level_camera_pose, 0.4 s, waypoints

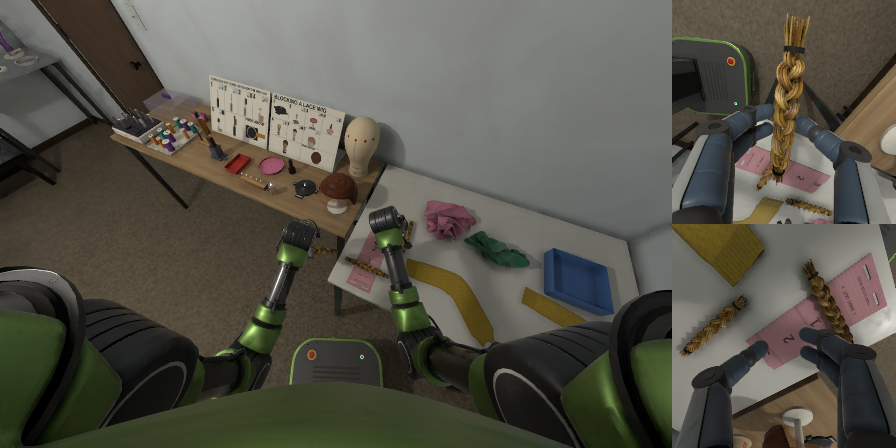R 200 768 398, -1 100 0, -83 0 -55, 34, tips 0 -26 146, 12 25 147, -12 25 147. L -95 758 372, 0 100 0, 5 0 100, 23, tips 0 21 145, 12 -19 146, -12 -19 146. Base. Camera 1644, 0 84 54, 100 0 0
R550692350499600500417500445034t500500500i500500500m500500500 L476690343500600500505500600023t500500500i500500500m500500500 B500500500

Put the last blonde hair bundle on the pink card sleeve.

R560692358499600500400499498034t500501500 L476690343500600500505500600008t500490497i500510496m500510496
